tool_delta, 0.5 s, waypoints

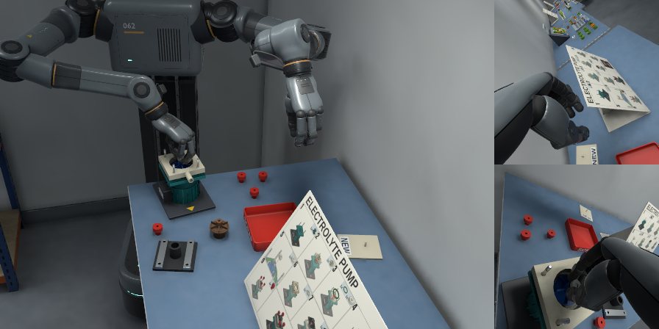R -166 917 1333, -1 100 1, 90 1 -44, 10, tips 16 32 123, 24 58 124, 6 59 125, -14 43 57. L 130 700 1105, 0 100 1, -34 -1 94, 24, tips 17 -26 124, 25 -67 124, 6 -67 124, -13 -41 66. Base. Camera 1066, 1 58 82, 100 -2 0

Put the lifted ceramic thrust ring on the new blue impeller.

R499499503500500500490t501509498i500497499m500493497r500500499 L500500500t500500500i500500500r500500499 B500500500
